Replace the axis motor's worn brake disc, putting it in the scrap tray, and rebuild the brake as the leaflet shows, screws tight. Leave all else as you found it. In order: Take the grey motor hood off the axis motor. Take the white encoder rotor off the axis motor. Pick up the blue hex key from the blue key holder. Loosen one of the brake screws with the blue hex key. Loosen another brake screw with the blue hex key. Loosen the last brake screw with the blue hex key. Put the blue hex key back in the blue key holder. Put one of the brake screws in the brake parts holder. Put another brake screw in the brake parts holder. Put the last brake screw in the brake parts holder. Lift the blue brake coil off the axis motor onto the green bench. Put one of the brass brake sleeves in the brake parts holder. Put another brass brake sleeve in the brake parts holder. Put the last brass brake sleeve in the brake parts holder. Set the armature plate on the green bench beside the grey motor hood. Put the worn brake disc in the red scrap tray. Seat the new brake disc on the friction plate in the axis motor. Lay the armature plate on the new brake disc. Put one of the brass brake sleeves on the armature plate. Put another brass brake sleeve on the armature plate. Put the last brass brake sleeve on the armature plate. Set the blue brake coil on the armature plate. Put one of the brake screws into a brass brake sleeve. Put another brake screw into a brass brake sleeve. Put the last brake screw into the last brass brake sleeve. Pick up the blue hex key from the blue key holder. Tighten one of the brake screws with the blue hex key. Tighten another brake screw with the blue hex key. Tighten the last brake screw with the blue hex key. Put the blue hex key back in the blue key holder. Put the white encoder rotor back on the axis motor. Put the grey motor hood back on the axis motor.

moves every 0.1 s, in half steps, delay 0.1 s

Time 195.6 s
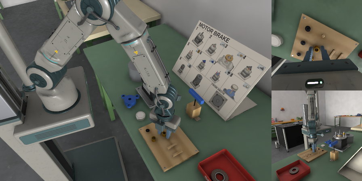C545 R514684361500600500584500446028e472551373

hold
R500500500
hold
R500494500
R500484500
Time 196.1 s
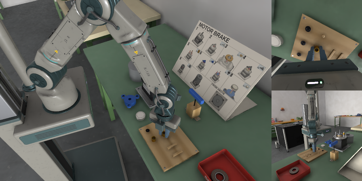C545 R514685361500600500584500446017e472551373

R498466512500502500500
R493448531500508500500
R490436555500514502500
R487434573500516502500
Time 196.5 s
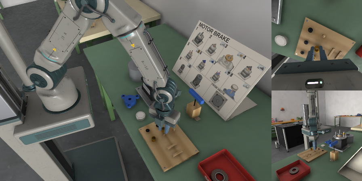C545 R513678364500600500583500444017e468546377

R486434583500516500500
R483432586500516500500
R483432586500514502500
R485434587500514502500
